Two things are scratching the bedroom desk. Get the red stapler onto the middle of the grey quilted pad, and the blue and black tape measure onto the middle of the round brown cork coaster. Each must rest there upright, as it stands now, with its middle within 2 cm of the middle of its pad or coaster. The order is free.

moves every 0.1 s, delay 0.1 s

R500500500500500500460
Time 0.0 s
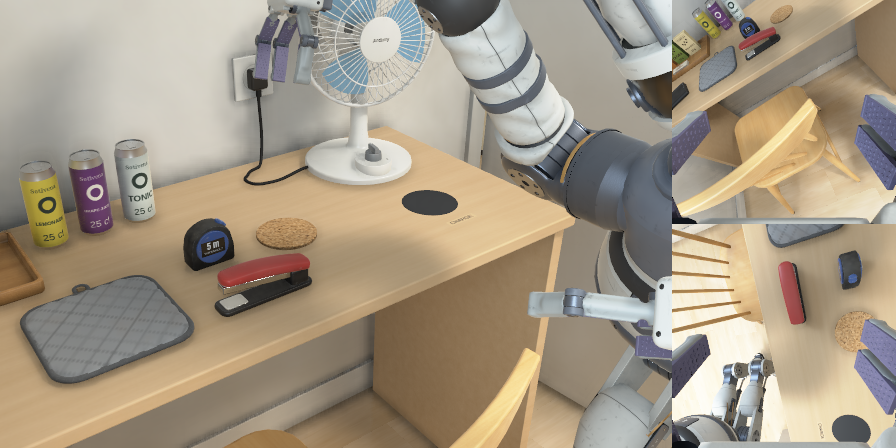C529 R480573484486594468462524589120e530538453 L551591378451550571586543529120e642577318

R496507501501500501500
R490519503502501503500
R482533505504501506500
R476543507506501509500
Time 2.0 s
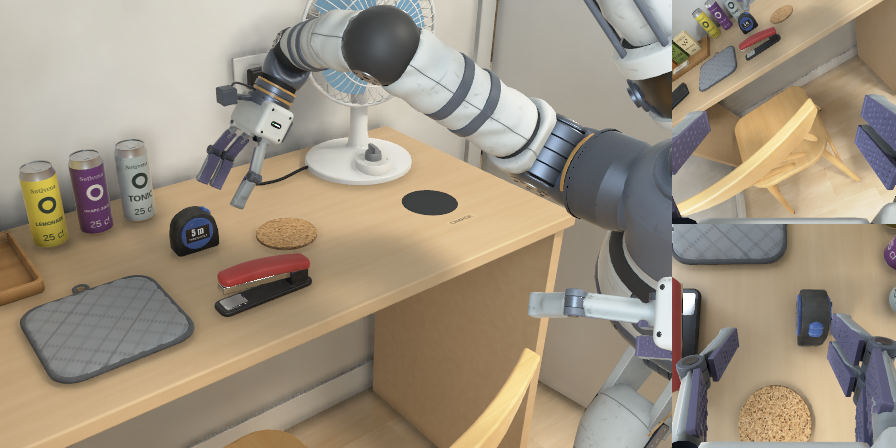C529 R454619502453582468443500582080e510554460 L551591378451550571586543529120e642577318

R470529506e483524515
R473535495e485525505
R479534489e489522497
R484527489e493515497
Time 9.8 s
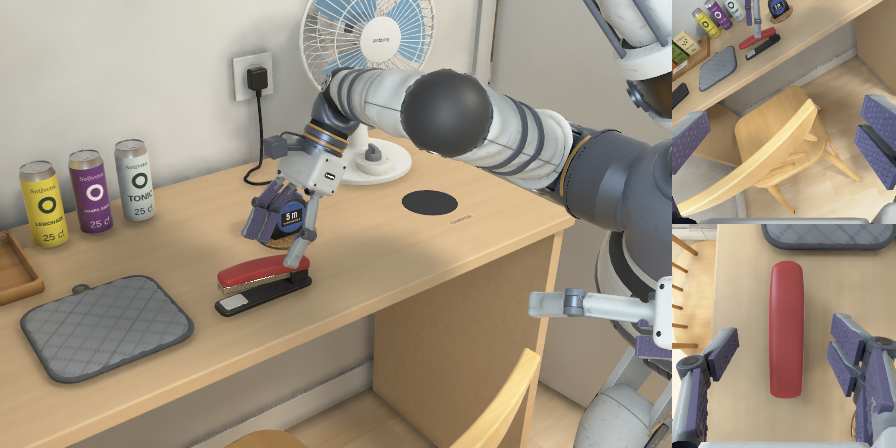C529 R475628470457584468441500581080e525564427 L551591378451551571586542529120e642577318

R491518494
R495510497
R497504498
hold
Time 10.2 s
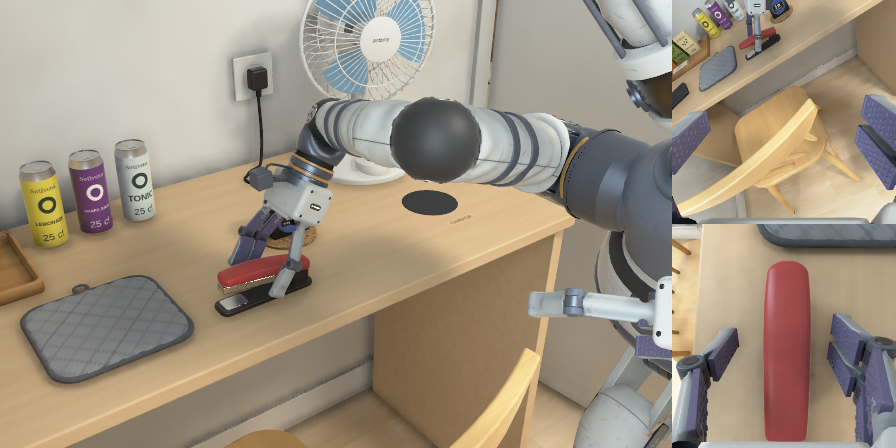C529 R471636467457584468441500581080e523570426 L551591378451551571586543529120e642577318

hold
R500500500500500500460
R500500500500500500460
R500501500500500500460
hold
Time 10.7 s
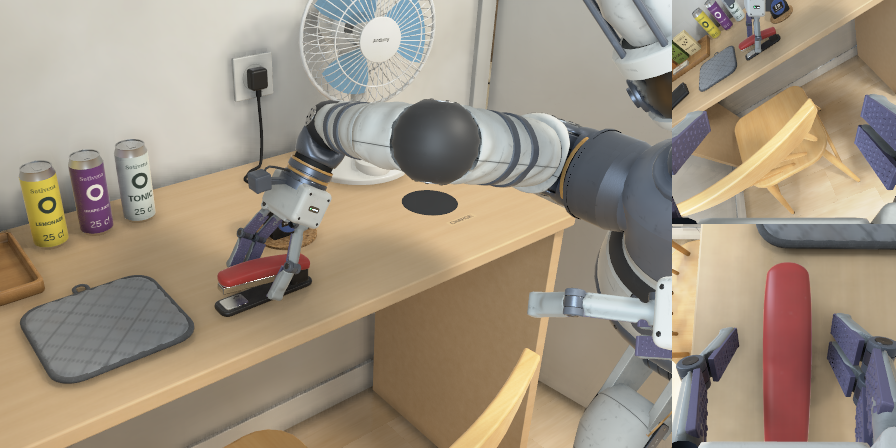C529 R470637467457584468441500581080e523570426 L551591378451550571586542529120e642577318

R500501500500500500460
R500500500500500500460
R500500500500500500460
hold
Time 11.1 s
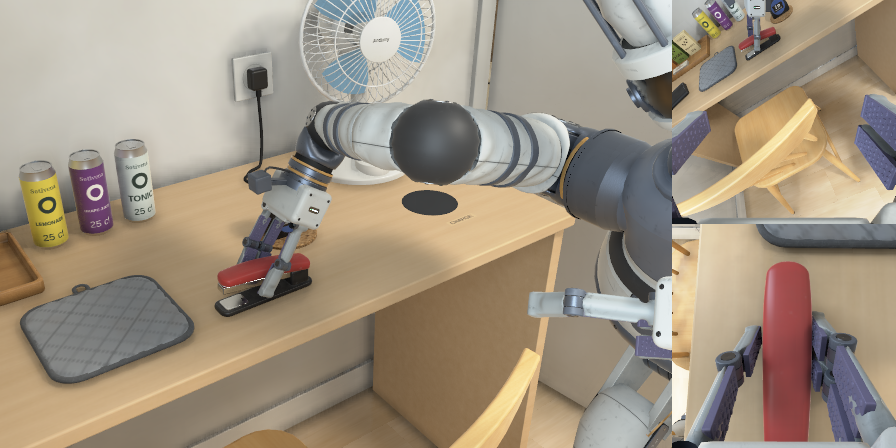C529 R470637467457584468441500581040e523570426 L551591378451550571586542529120e642577318

hold
hold
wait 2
R497486499
R493473498e507489499
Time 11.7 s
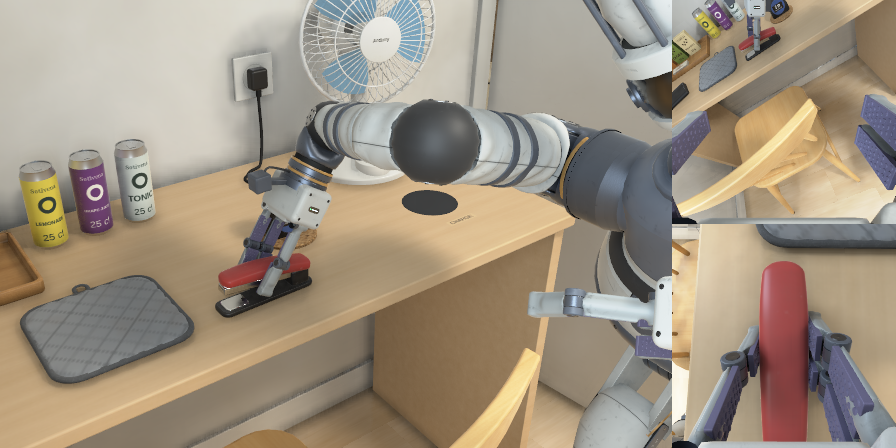C529 R470637467457584468441500581034e523570426 L551591378451550571586542529120e642577318

R483467494
R477474492
R480485493
hold
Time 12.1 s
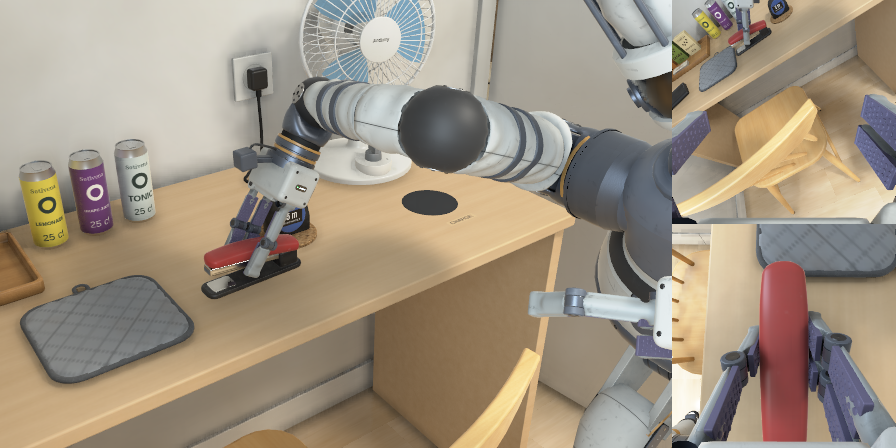C529 R465627465457585468441500581034e524566426 L551591378451550571586542529120e642577318

hold
hold
hold
R487496496
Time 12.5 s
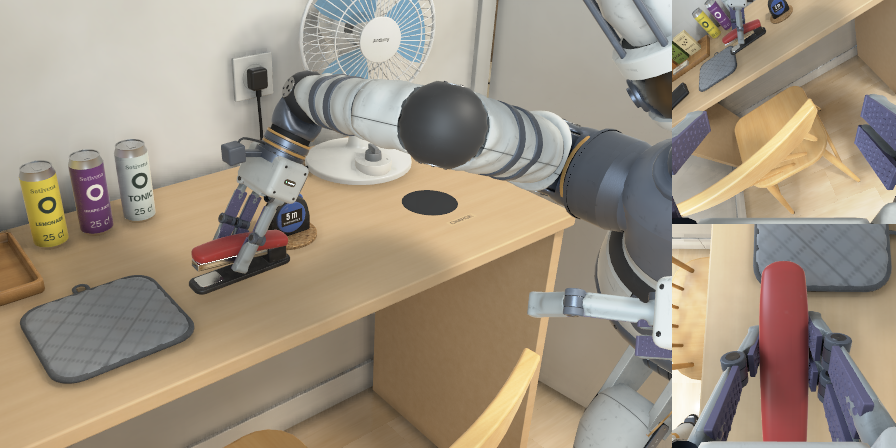C529 R463626464456584468441500581034e524566427 L551591378451550571586542529120e642577318

R474494492
R460493487e489507506
R454495485e486510508
R450496483e483511511
